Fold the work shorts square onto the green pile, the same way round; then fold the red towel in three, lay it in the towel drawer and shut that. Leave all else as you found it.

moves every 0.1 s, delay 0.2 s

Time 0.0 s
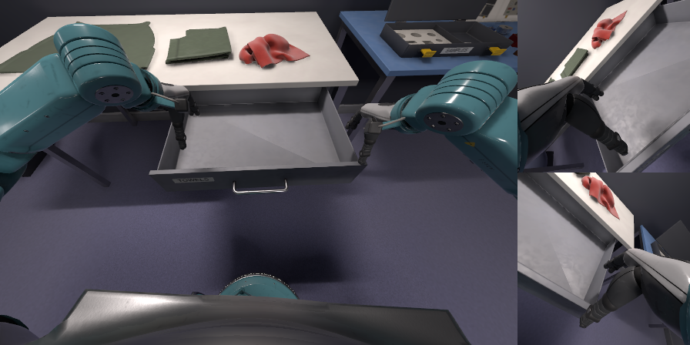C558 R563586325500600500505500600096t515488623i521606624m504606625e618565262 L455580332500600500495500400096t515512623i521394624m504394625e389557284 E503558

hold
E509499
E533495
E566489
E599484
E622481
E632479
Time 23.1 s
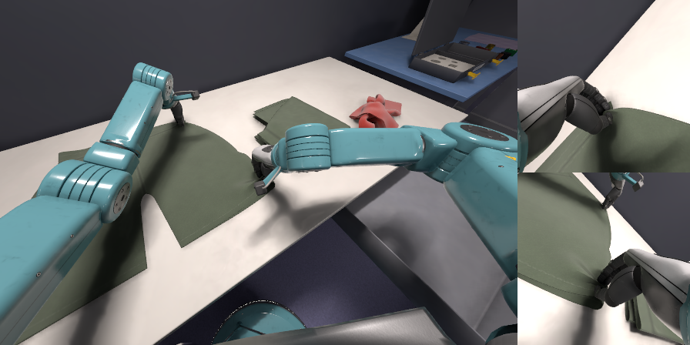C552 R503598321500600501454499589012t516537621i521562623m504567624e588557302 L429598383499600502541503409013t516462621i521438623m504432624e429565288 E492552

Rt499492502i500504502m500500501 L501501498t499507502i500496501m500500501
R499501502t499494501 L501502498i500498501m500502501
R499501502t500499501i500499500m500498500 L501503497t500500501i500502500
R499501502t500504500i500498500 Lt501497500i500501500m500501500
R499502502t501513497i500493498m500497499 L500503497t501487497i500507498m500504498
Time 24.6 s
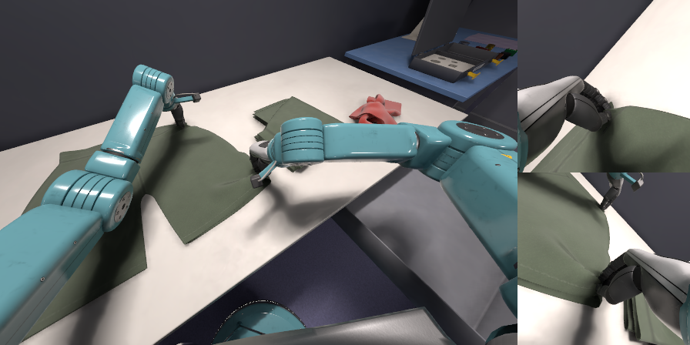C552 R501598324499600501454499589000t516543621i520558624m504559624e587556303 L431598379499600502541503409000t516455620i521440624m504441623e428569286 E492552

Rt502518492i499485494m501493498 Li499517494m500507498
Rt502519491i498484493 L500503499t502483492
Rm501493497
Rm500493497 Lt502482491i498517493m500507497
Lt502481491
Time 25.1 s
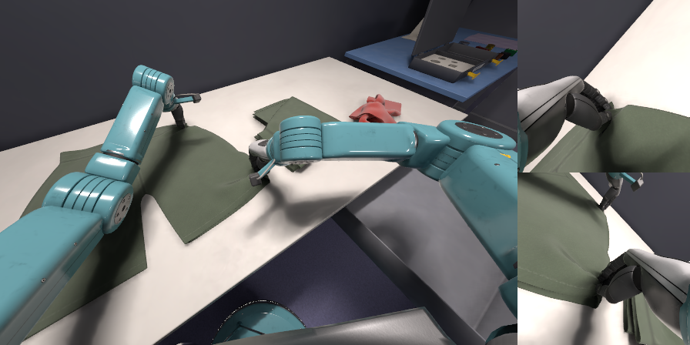C552 R501598325499600501454499589000t515543621i520558624m505558624e586556303 L431598379499600503541503409000t516456621i522441625m504442624e427570286 E492552

hold
hold
R500497500 L500500500
R499491500 L499497500
R497485499 L499493499
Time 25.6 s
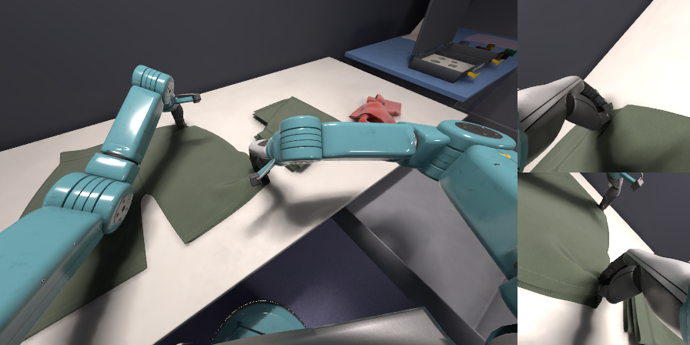C552 R501598325499600501454499589000t515543621i520558624m504558624e586556303 L431598379499600502541503409000t515456621i520441625m504443624e427570286 E492552

R496480498 L498489499
R495477497 L498488499
R494476497500499500500 L498488499
R493475497500498500500 L498489499
R493475496500497500500 L498489499500501500500
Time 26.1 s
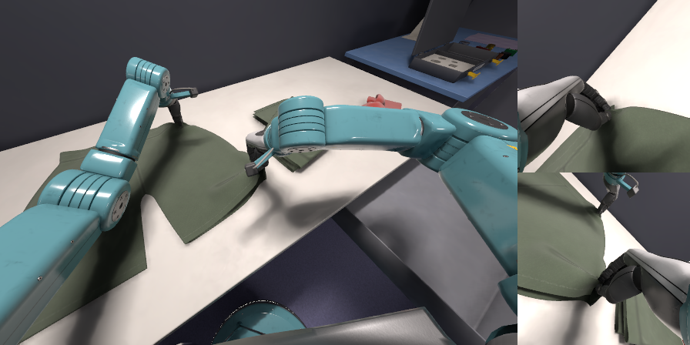C552 R499587324499600501454499589000t515543621i520558624m504558624e584551305 L430593378499600502541502409000t515455621i519441625m504443624e427568287 E492552

R492476495500496500500 L498489499i501518493
R491476495500496500500 L497490498500501500500
R490476494500496500500 L497491498500501500500
R489476493500496500500 L497492498500501500500m501506497
R489477493500496500500 L497491498500501500500t501480491
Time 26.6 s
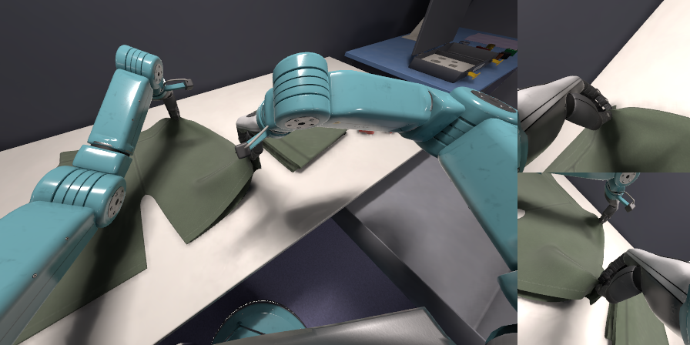C552 R494575321499600501448498585000t515543621i520558624m504557624e579543307 L429588377499600502540502408000t517456621i523442625m504444624e425566287 E492552

R489477494499496500500 L496491498500501500500
R489478494499496500500 L496491498500501500500
R488479493500496500500 L497491498500501500500m500506497
R488480492500497500500 L497491497500501500500
R487480491500496500500 L496491497
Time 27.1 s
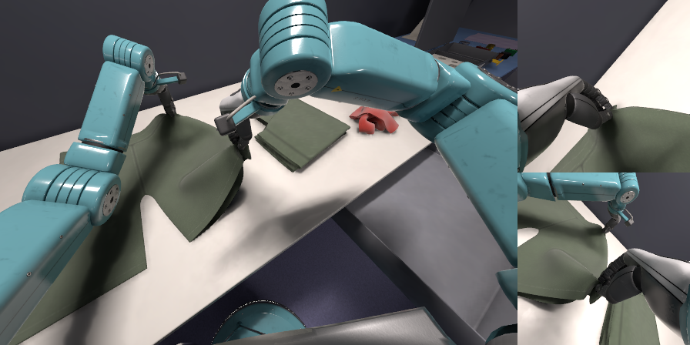C552 R489563318499600501442499582000t515543621i520558624m504557624e573536309 L427583376499600502538502408000t517455622i523442625m505444624e424565287 E492552

R486480492500496501500 L496491498500501500500i496518492
R485481491500496501500 L496491498
R485482491500496500500 L495491497500501500500
R484482490500496500500 L495491497i500519492m500506498
R483482490500496500500 L495491497500501500500
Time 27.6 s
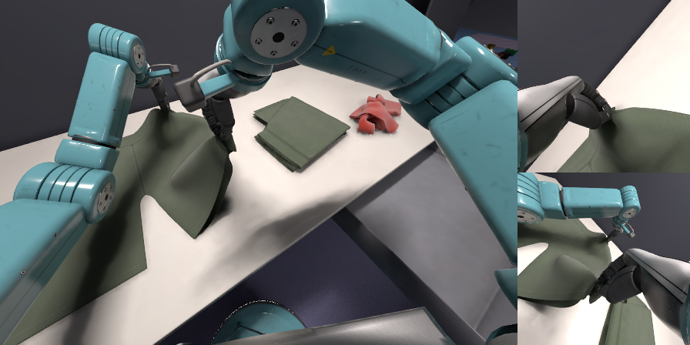C552 R481553313499600501436499577000t515543621i520558624m504557624e565530309 L425578375499600502537502407000t515455622i519441625m504445623e422564287 E492552

R483483490500496500500e483482497 L496492497
R483484490500496500500e488479496 L495492497500501500500
R485486490500496501500e489483496 L495492497t502480490
R488489492500497501500 L496493497
R491492494 L497496498
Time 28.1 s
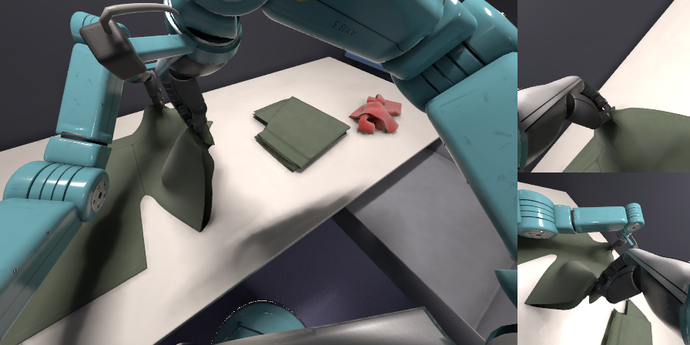C552 R473545308499600501431499573000t515543621i519558625m504557624e557521308 L423574373499600502535503406000t516455622i520441625m504445624e420562287 E492552

R495495497500499500500 L499498499
R498498499
hold
hold
hold
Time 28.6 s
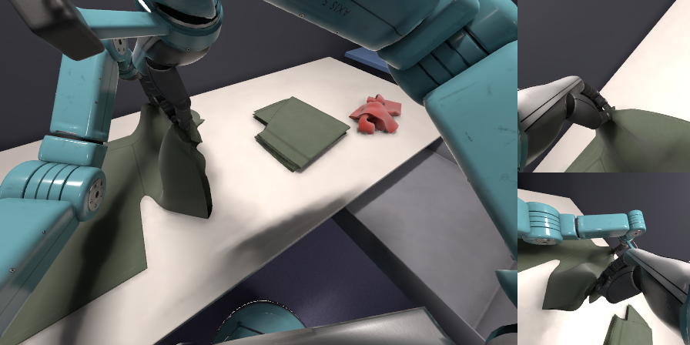C552 R470543307499600501430499571000t515543621i519558625m504557624e555520307 L422573373499600502535503406000t516455622i520441625m504445624e420562287 E492552

hold
hold
hold
hold
hold
hold
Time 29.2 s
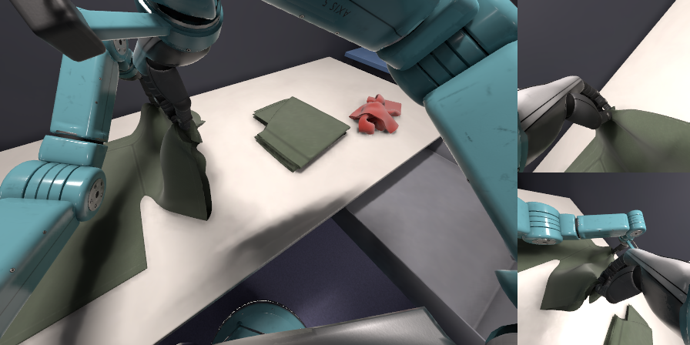C552 R470543307499600501430498571000t515543621i519558625m504557624e555520307 L422573373499600502535503406000t516455622i520441625m504445624e420562287 E492552

hold
hold
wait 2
B499501500
L500500500500501500500 B497506500
B493515500
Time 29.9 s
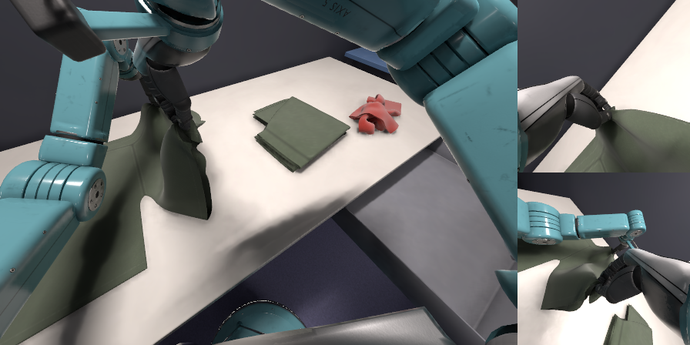C552 R470543307499600501430499571000t515543621i519558625m504557624e555520307 L422573373499600502535503406000t516455622i520441625m504445624e420562287 E492552

B488527500
B483538501
L498499499 B479546501
B476552500
B474556500
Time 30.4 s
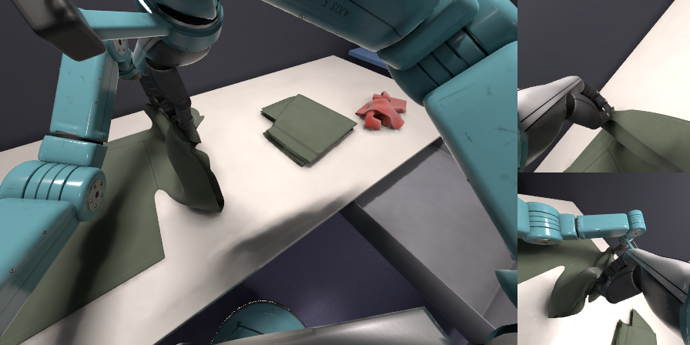C552 R470543307498600501430498571000t515543621i519558625m504557624e554520307 L422573373499600502534503406000t516455622i520441625m504445624e419562287 E492552

B473558501
B474557501
B475554500
B478549500
B481543500
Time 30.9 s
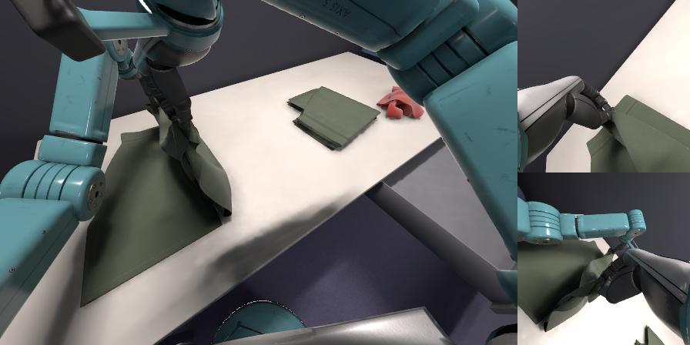C552 R470543307499600501430499571000t515543621i519558624m504557624e552520306 L422573373499600502534503406000t516455622i520441625m504445624e417562286 E492552

B485534500
B489523500
B494512501
hold
hold
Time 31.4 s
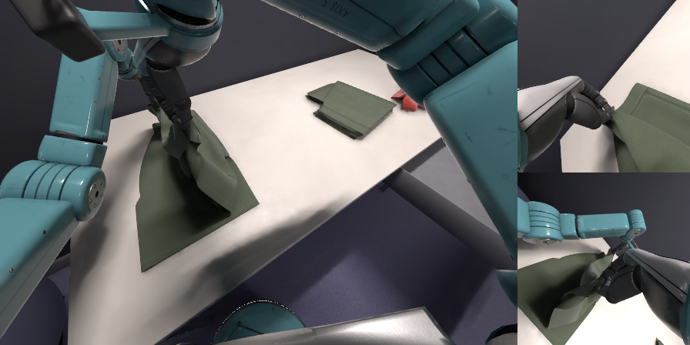C552 R470543307499600501430499571000t515543621i519558624m504557624e555520307 L422573373499600503534503406000t516455622i520441625m504445624e419562287 E492552

hold
hold
hold
hold
hold
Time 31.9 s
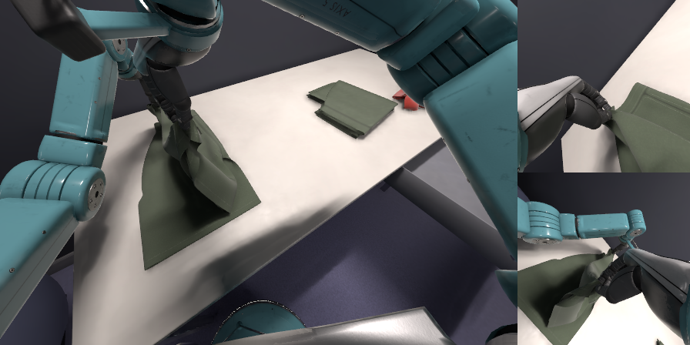C552 R470543307499600501430498571000t515543621i519558624m504557624e555520307 L422573373499600502534503406000t516455622i520441625m504445624e419562287 E492552

hold
hold
hold
hold
hold
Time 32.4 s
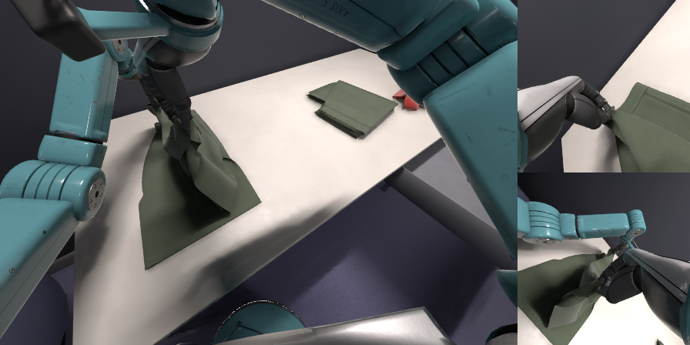C552 R470543307499600501430499571000t515543621i519558624m504557624e555520307 L422573373499600502534503406000t516455622i520441625m504445624e419562287 E492552

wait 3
R502499501 L503499502
R504497501500501500500 L507497504
R507496502500502500500 L511495506501500500500
R509495503500502500500 L513494508502500501500
R511495504500502500500 L515494509502501501500
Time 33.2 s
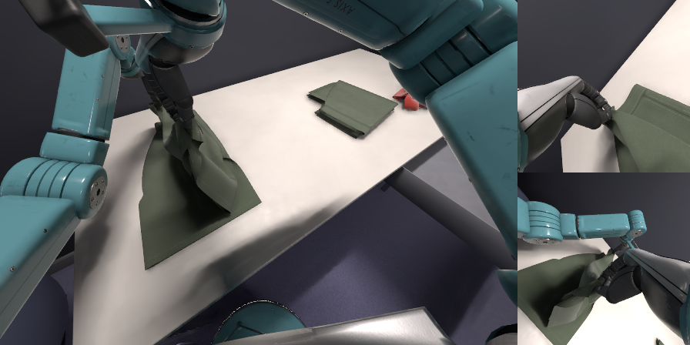C552 R472542307499600501431498572000t515543621i519558624m504557624e556519307 L425572374499600503534503406000t516455622i520441625m504445624e421561288 E492552

R513494505500502500500 L517494510
R513495506500503500500 L517494510501501501500
R513496507500503500500 L518493511502500501500
R514497508500502500500 L517494511502500500500
R515498508500502500500 L517495511502501500500
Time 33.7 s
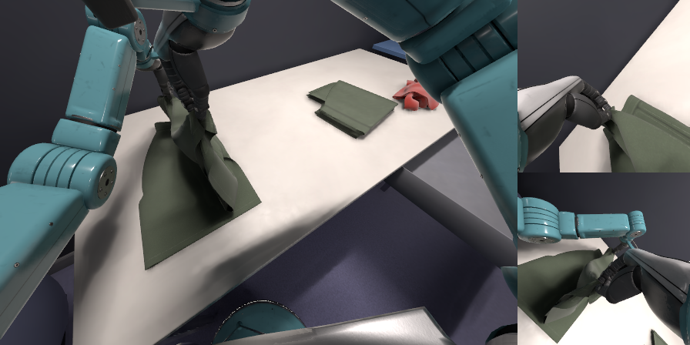C552 R478539310499600501434498575000t515543621i519558624m504557624e561519307 L433569380498600505533506406000t516455622i520441625m504445624e428556291 E492552

R515500509500502500500 L518495511502501501500
R515500510500502500500 L518495510503501501500
R516500510500502500500 L518495510503502501500
R517500510500503499500 L517496511503502501500
R517500511 L516496510503501501500e508486503
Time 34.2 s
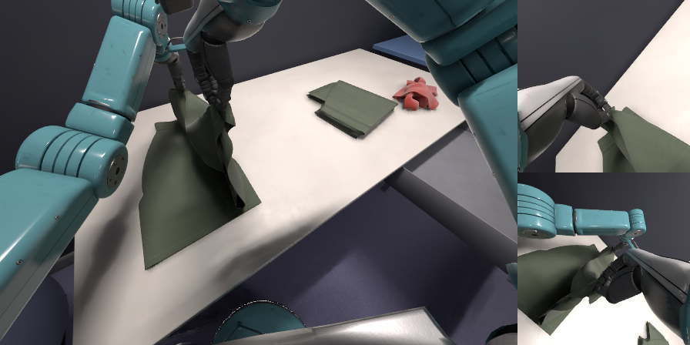C552 R486539315498600501437498577000t515543621i519558624m504557624e569520307 L442566385497600509531510406000t516455622i520441625m504445624e435550293 E492552

R516499510500502500500 L515496509503501501500e504485503
R513499508 L511497507e504487501
R510500506500501500500 L509498505501501500500e506491501
R505500504 L505499503e504495501
hold
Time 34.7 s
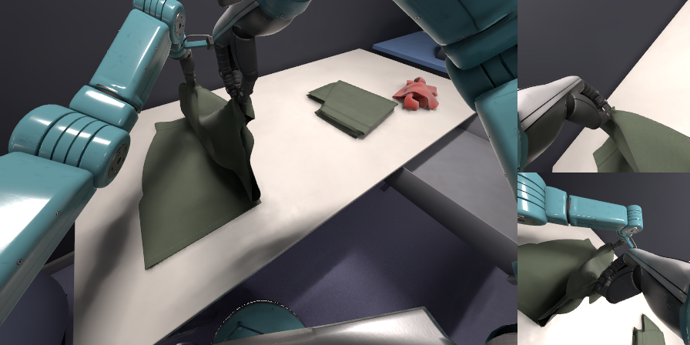C552 R493539319499600501439498579000t515543621i519558624m504557624e575521306 L449565390495599513530514405000t516455622i520441625m504445624e438543294 E492552

hold
L500499500
hold
hold
hold
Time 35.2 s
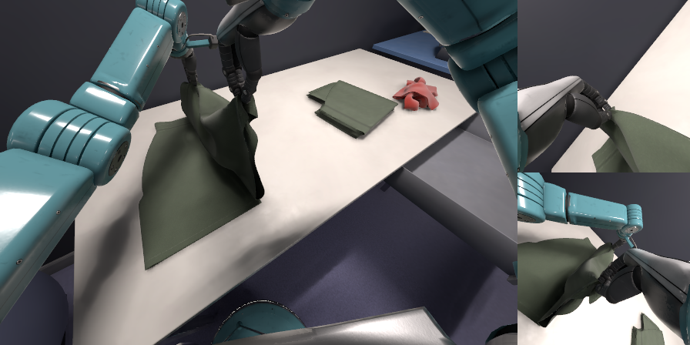C552 R494539320499600501439499580000t515543621i519558624m504557624e576522306 L449565390496599513529514405000t516455622i520441625m504445624e439543294 E492552

hold
hold
hold
hold
R497502498 L498501499501500499500
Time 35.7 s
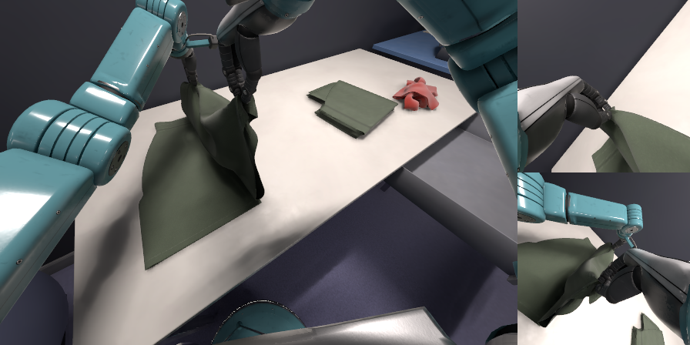C552 R494539320499600501439499580000t515543621i519558624m504557624e576521306 L449565390496599513529514405000t516455622i520441625m504445624e439543294 E492552

R494505496501499501500 L496502498
R490508493501498501500 L494505496500500498500e486508499
R487509491501497500500 L493505496500500497500e483508497
R485511490501496500500 L492506495501501497500
R484512490501496501500 L491507495501501497500
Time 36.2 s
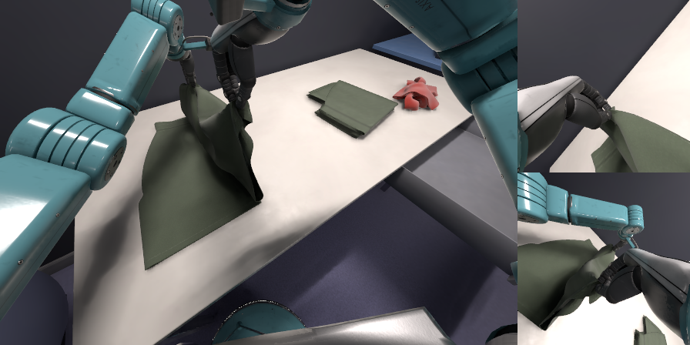C552 R490542317498600502438497578000t515543621i519558624m504557624e573522307 L447566389498599514530514405000t516455622i520441625m504445624e434546293 E492552

R484513489500496501500 L491508494501500497500
R484513489500496501500 L491507494501500497500
R484514490501496501500 L491507494501501497500
R484514490501496501500 L491507495501501497500
R485514490501495501500 L492507495500500497500
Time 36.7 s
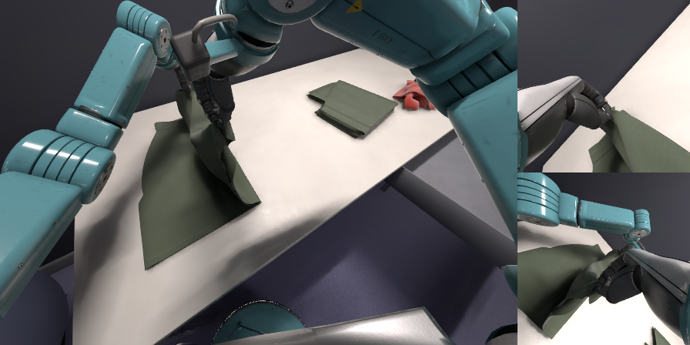C552 R481549312497600503432495573000t515543621i519558624m504557624e567526308 L443570386504599516529514405000t516455622i520441625m504445624e426554291 E492552

R485514489501495501500 L492507495500500497500
R485514490501496502500 L492507495501500497500
R484514490501496501500 L491507495501501497500
R484515490501496501500 L492507495501501497500
R485515490501496501500 L492507495501501497500
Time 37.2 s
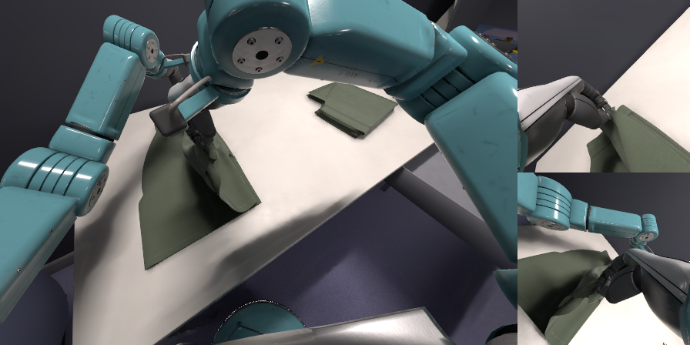C552 R473556307495600505427493568000t515543621i519558625m504557624e562529309 L439573383509598517529514405000t516455622i520441625m504445624e421560288 E492552

R485515490500496501500 L492508495501500497500
R485514490500496501500 L491507495501500497500
R486514491501496502500 L493507496501500497500
R488513491501496501500 L494506496501501497500
R490510493501497501500 L495505497500501497500
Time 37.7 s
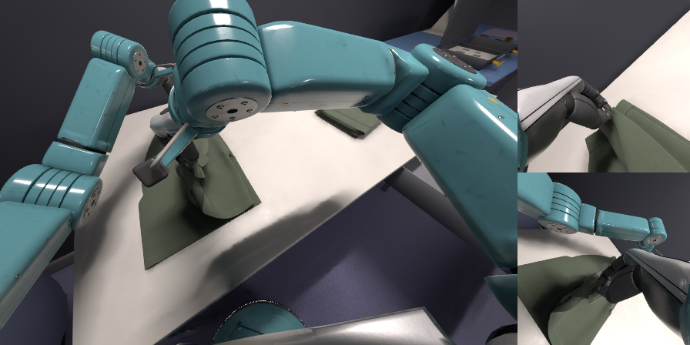C552 R465564302493600506422491562000t516543621i519558625m504557624e556533310 L435577381514597519530514406000t516455622i520441625m504445624e416565285 E492552

R492507495500498501500 L496504498500500498500
R496504497 L497503499
hold
R500500500
hold
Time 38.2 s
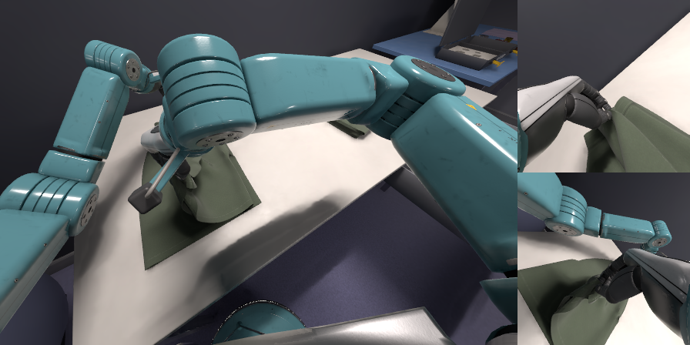C552 R462567300491599506420490560000t516543621i519558625m504557624e553536310 L433579380517597519530514405000t516455622i520441625m504445624e415567283 E492552

hold
hold
hold
hold
R501500501
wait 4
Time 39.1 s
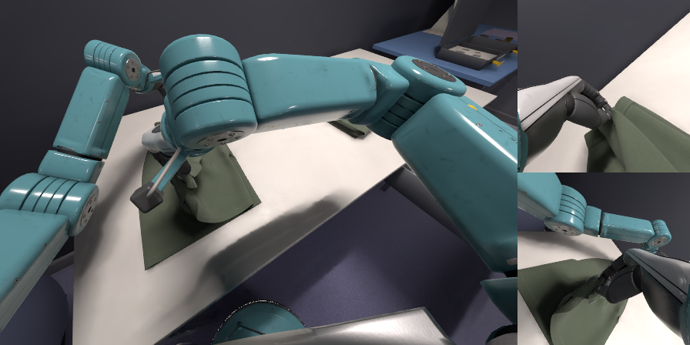C552 R462567300491599506420490560000t516543621i519558625m504557624e553536310 L433579380517597519530514405000t516455622i520441625m504445624e415567284 E492552

R497502498501499500500 L499501499501500499500
R494505496501498500500 L497503498501500498500
R490509494500497500500 L494506496501501497500
R488512493500497500500 L493507496501501497500
R487514491500496500500 L492508495501501497500
R486515491500496501500 L492508495501500496500
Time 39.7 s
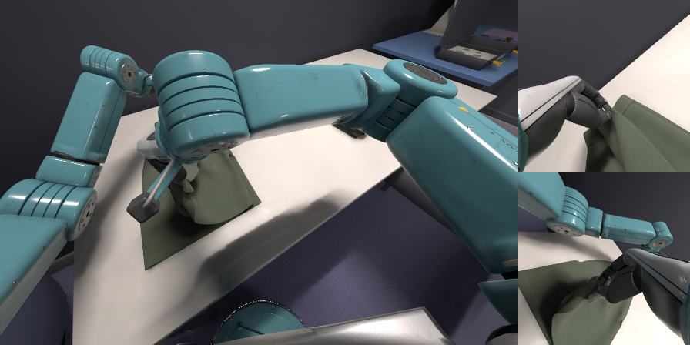C552 R459570298491599506418489557000t516543621i519558625m504557624e550537309 L431581379521596521529514405000t516455622i520441625m504445624e412570281 E492552

R486516491500495501500 L492509495501500496500
R486516491501495501500 L491509495501501496500
R486516491501496500500 L491509495501501495500
R486515491501497500500 L492509495502501495500
R486516490502497500500 L492509495502501495500
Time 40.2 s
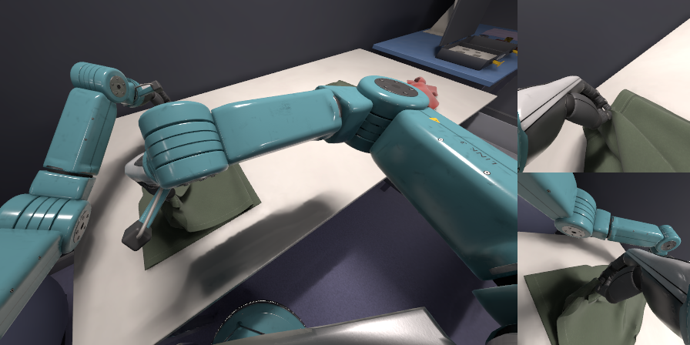C552 R451578293490599506414488550000t516543621i519558625m504557624e544542308 L427585376528593522529514405000t516455622i520441625m504445624e409574277 E492552

R487516490503497500500 L492509495501501495500
R487517491503497500500e485502495 L492508495501500495500
R487516491503497499500e485502495 L492509495502500496500
R487515491503497499500 L492508495502501496500
R488514491503497500500 L493508496501501496500
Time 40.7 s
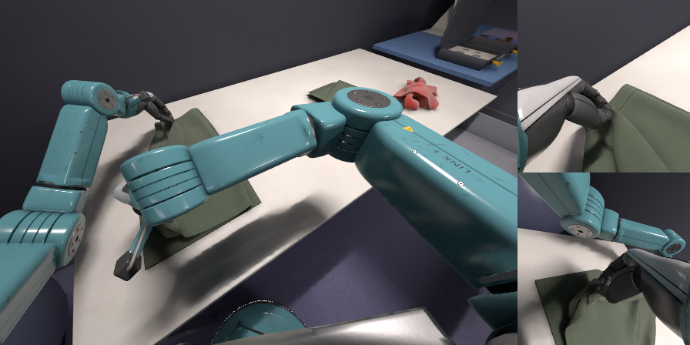C552 R444587289491599510412487545000t516543621i519558625m504557624e536544306 L423590374536590525530514406000t516455622i520441625m504445624e406579272 E492552

R491512494502498500500 L495506497501500496500
R494509495502499500500 L496505497501500497500
R497505498501499500500
hold
R500500500
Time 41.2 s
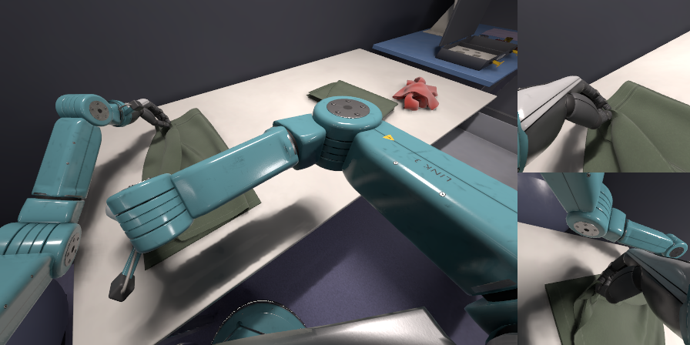C552 R440592286491599514410486541000t516543621i519558625m504557624e532547304 L421593372541587526530514406000t516455622i520441625m504445624e404581269 E492552

hold
hold
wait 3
L501500501
hold
L500500500
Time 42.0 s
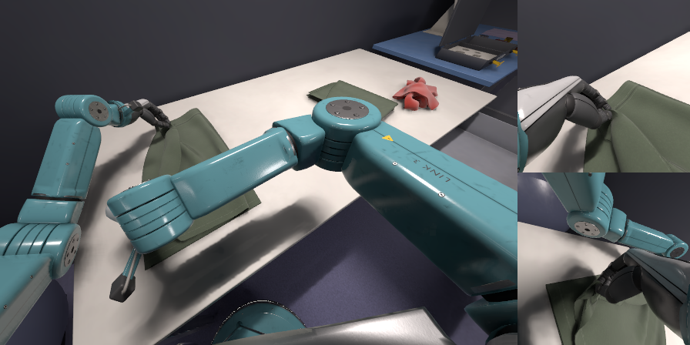C552 R440592286491599514410486541000t516543621i519558625m504557624e532547304 L421592372541587526530514406000t516455622i520441625m504445624e404581269 E492552

hold
hold
R500499500501500499500 L499499500500501497500
R501498499503501499500 L499498501500501494500
R501497498505501498500 L498497502501500491500
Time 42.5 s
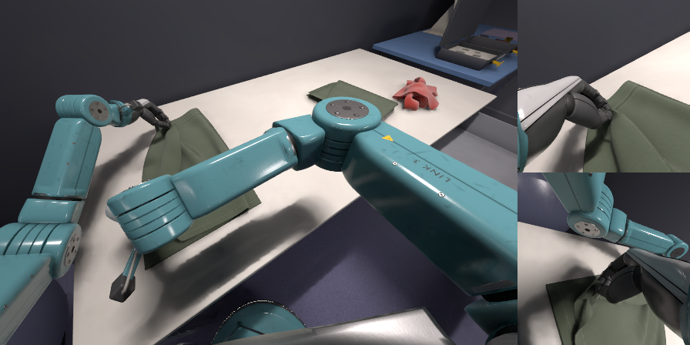C552 R440592286491599514410486541000t516543621i519558625m504557624e531547304 L421592372542587526529514405000t516455622i520441625m504445624e404581269 E492552

R502497498506501497500 L498497502501501489500
R502497498507501496500 L497496502501501486500
R502497498508501496500 L497495503501501485500
R502496497508501497500e490496495 L497495503501501485500
R503496498508501497500e491501495 L497495502502501485500
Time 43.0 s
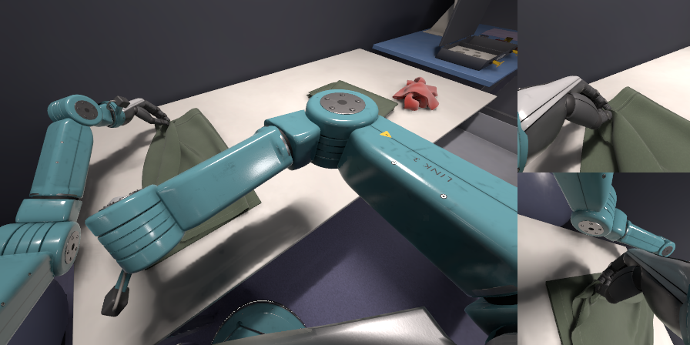C552 R441591285497597525410486542000t516543621i519558625m504557624e527543303 L421590373560576526530509405000t516455622i520441625m504445624e404581270 E492552

R503496497508501496500e490502495 L498496502502501485500
R502497497508501496500e490501495 L498497502501501485500
R502497497507501497500 L497496503501501486500
R502497498506501497500 L497495503501500487500
R501497498505501497500 L498497502501500490500
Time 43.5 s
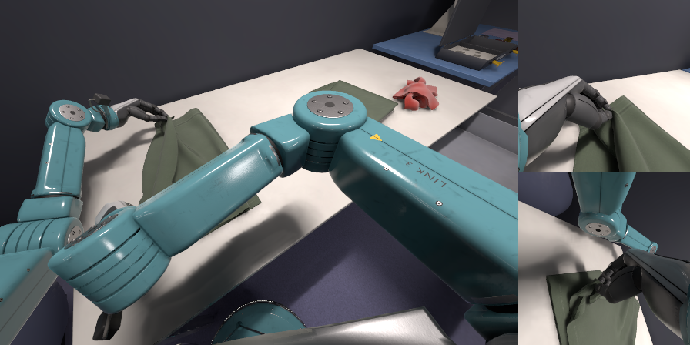C552 R443589284503592538410486541000t516543621i519558625m504557624e523543300 L420587375578556526530503405000t516455622i520441625m504445624e405580271 E492552

R501498499504501498500 L499498502501500493500
L499499501500500496500
R500500499501500500500
hold
R500500500 L500500500
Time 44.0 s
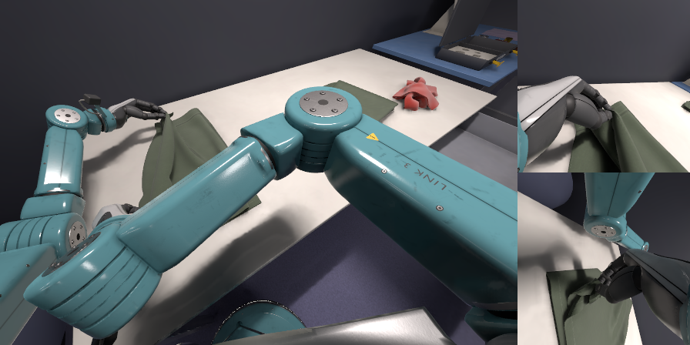C552 R443588284506590544410486542000t516543621i519558625m504557624e520541299 L420586375584547526530500405000t516455622i520441625m504445624e406580272 E492552

hold
hold
R499501499 L498502499
R497503497498500500500 L494505497
R495505495497499501500e499509499 L491507496
R494506495496499502500e500514499 L489508495
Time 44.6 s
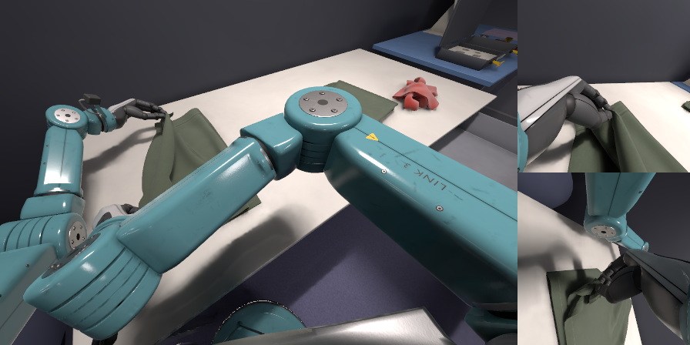C552 R443588284506590544410486542000t516543621i519558625m504557624e520541299 L419586375584547526530500405000t516455622i520441625m504445624e406580271 E492552

R495504496496499502500t502516493i501485494m500495498e500512499 L491506496t502483492i500517493m501505498
R497502496497500502500t502513495i501487495m500496498 L492503497t500494498i500510497m500501500
R498500497497500502500t501511496i500489496m500497499 L494501498500501501500t499507502i500501500m500496501
R498500497497499501500t500502500i499494498m500499500 L496501498t498508502m500497501
R499500498497499501500t499491502i500503500m500505501 L497501499500500501500t499514502i500495500m500492501
